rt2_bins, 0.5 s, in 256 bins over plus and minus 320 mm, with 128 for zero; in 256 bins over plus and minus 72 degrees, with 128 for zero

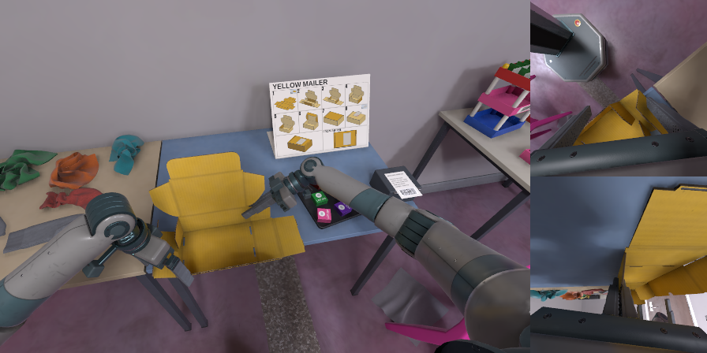R 621 -60 822, -7 85 -52, -99 2 16, 2. L 459 172 865, 2 -12 -99, 60 80 -8, 128. Base. Camera 132 -16 1515, 67 -15 -73, -21 -98 0

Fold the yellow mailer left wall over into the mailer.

0 128 128 128 128 128 128 255 133 112 126 150 117 153 0 128 128 128
